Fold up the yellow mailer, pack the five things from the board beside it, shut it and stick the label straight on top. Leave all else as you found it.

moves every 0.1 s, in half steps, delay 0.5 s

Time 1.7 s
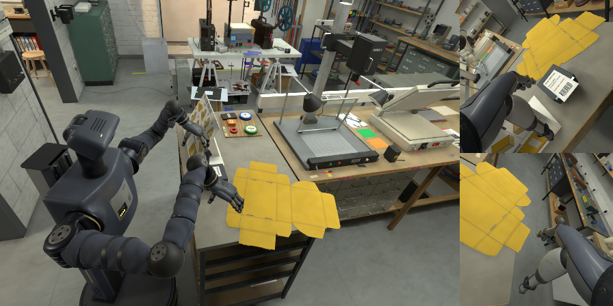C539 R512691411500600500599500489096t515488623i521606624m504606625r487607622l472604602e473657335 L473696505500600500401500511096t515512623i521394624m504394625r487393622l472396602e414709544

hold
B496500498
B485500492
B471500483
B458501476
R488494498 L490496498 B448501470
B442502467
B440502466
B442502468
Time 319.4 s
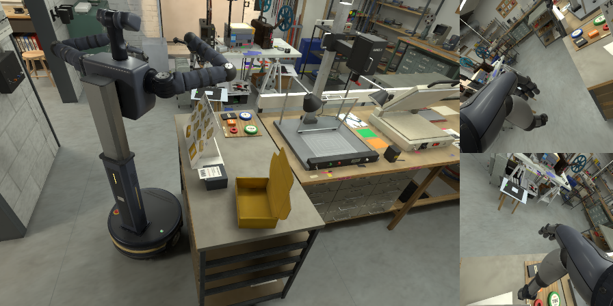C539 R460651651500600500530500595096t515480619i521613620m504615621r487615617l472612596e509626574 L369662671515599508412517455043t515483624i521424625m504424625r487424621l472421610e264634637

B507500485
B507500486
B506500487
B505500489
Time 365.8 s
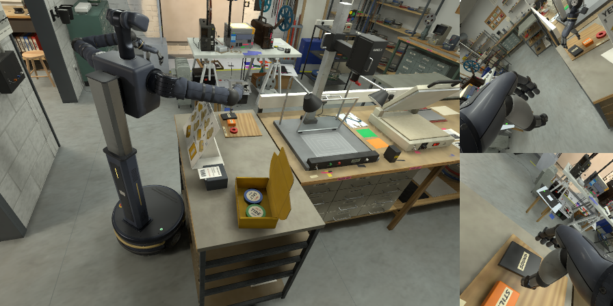C539 R517725659500600499469500595082t515498624i521596625m504595625r487596622l473595607e514655563 L389662679516599506407517467043t515483624i521424625m504424625r487424621l472421610e281635659

R500522498500500500500
R500528496
R500532496
R498530498
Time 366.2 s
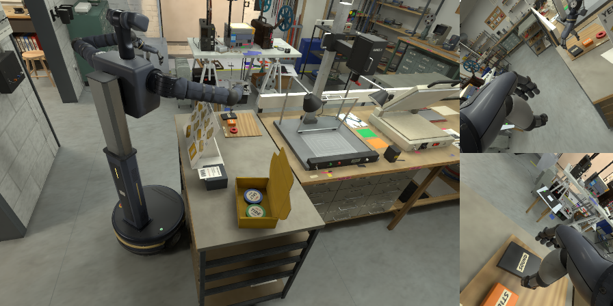C539 R518726659500600500468500595082t515498624i521596625m504595625r487596622l473595607e514655563 L389662679516599506407517467043t515483624i521424625m504424625r487424621l472421610e281635659

R496530498
R498530498
R498532500
R498530502e490510510
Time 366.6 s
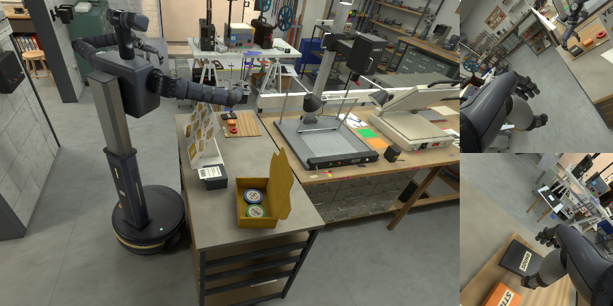C539 R518731659500600500468500595082t515498624i521596625m504595625r487596622l473595607e513658563 L389662679516599506407517467043t515483624i521424625m504424625r487424621l472421610e281635659

R498526500
R500516498
R500508498
hold
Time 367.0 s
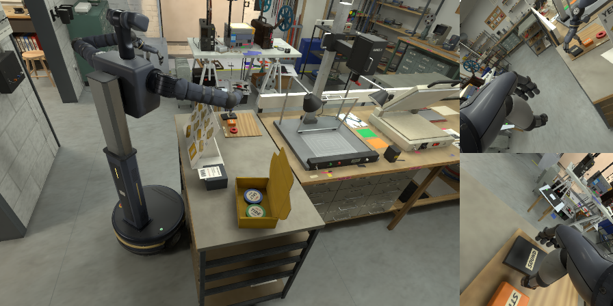C539 R517737658500600500468500595082t515498624i521596625m504595625r487596622l473595607e511662565 L389662679516599506407517467043t515483624i521424625m504424625r487424621l472421610e281635659

hold
Rt500506500i500496500m500496500r500497500l499496502
Rt500512500i500489500m500488500r500489500l499495502
Rt500507500i500489500r500489500l500495502
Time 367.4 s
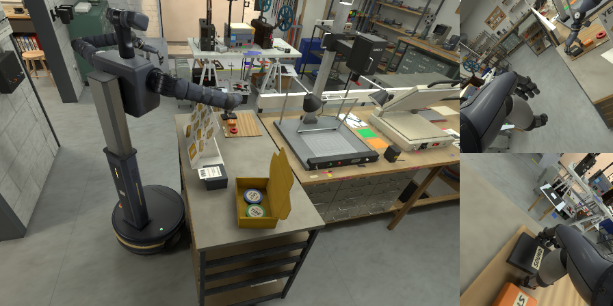C539 R517742659500600500468500595082t515498624i521596625m504595625r487596622l473595607e510663566 L389662679516599506407517467043t515483624i521424625m504424625r487424621l472421610e280634659

Rt500506500i500496500m500495500r500496500l500495501
Rt500509500i500498500l500496500
Rt501529498i500489500m500495500r501498500
Rt503544491i500479498m500489499r501495500
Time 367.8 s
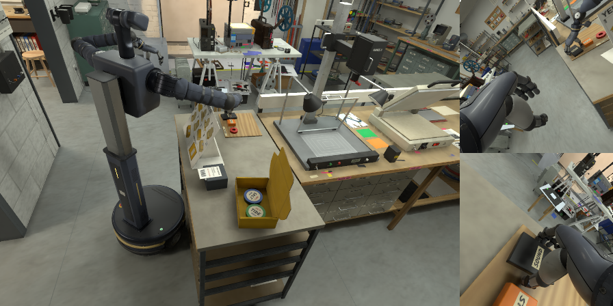C539 R517742659500600500468500595073t515504624i521591626m504592625r487592622l473591609e510663566 L389662679516599506407517467043t515483624i521424625m504424625r487424621l472421610e280634659

Rt503546488i500475497m500487498r501494499
Rt503545488i500474497m500485498l500499500
Rt502542489i500475497
Rt501537492i499479498m500487499r500494500
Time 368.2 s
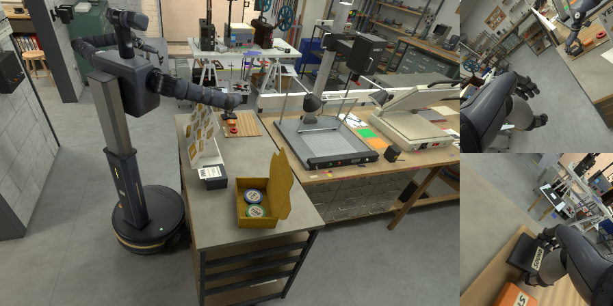C539 R517742658500600500468500595066t515507624i521588625m504588625r487588622l473585609e510663566 L389662679516599506407517467043t515483624i521424625m504424625r487424621l472421610e280634659

Rt500530495i499483499m500490499r500496500
Rt500521498i500488500m500493500r500497500
Rt499512499i500492500m500495500r500498500
Rt498503500i501497500m500498500r500499500
R500500500t499508500i500494500m500496500r500498500
R500484500t500522498i500488500m500493500r500497500
R502464500t502539493i500480499m500489499r500495500
R500444496t503549486i500474497m501486498r500493500
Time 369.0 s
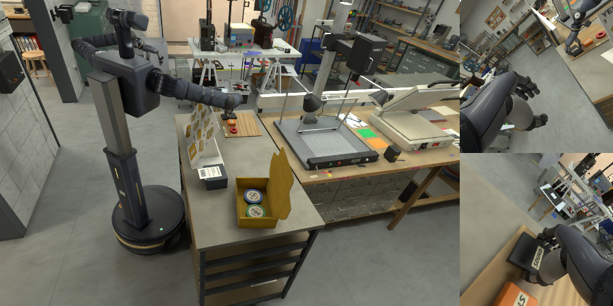C539 R517742658500600500468500595065t516508625i521588625m504588625r487588621l473584609e510663566 L389662679516599506407517467043t515483624i521424625m504424625r487424621l472421610e280634659

R498432488500504500500
R495426472500508500500i499473496m500485497
R493422456500512500500e525446437
R491424446500514500500t502544489i499475497m500486498
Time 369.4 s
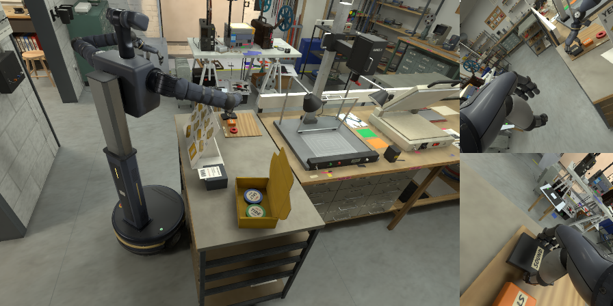C539 R517738658500600500468500595065t515508625i521587626m504587625r487588622l473584609e511661565 L389662679516599506407517467043t515483624i521424625m504424625r487424621l472421610e280634659

R493426442500514500500t501537492i500480498m501488498r501494500
R499442436500520502500t501530495i500483499m501491499r501495500
R508458430500526502500t500524497i500487499m501493499r501496500
R516476420498532500500t499520498i500489500r500497500
